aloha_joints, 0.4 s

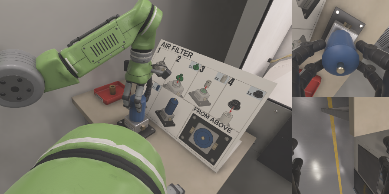R joints -13 -37 57 95 142 115 141, 442 -117 997, 34 8 -94, 92 21 34, 126, tips 18 -74 147, 18 74 147, -18 74 147, -18 -74 147. L joints 2 18 19 81 108 161 149, 551 216 1006, 0 0 -100, -73 -68 0, 45, tips 18 31 147, 18 -30 147, -18 -31 147, -18 32 147. Torso joints 836. Base. Camera 360 -178 1338, 40 71 -58, 90 -43 8
[0.040, 0.319, 0.323, 1.408, 1.892, 2.814, 2.605, 0.36, 0.018, 0.031, 0.147, 0.018, -0.030, 0.147, -0.018, -0.031, 0.147, -0.018, 0.032, 0.147, -0.219, -0.649, 0.990, 1.652, 2.475, 2.011, 2.469, 1.00, 0.018, -0.074, 0.147, 0.018, 0.074, 0.147, -0.018, 0.074, 0.147, -0.018, -0.074, 0.147, 0.836, 0.000, 0.000, 0.000]

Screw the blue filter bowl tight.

[0.039, 0.293, 0.369, 1.379, 1.923, 2.773, 2.360, 0.18, 0.019, 0.012, 0.141, 0.018, -0.003, 0.138, -0.018, -0.004, 0.139, -0.018, 0.006, 0.139, -0.219, -0.649, 0.990, 1.652, 2.474, 2.011, 2.469, 1.00, 0.018, -0.074, 0.147, 0.018, 0.074, 0.147, -0.018, 0.074, 0.147, -0.018, -0.074, 0.147, 0.836, 0.000, 0.000, 0.000]
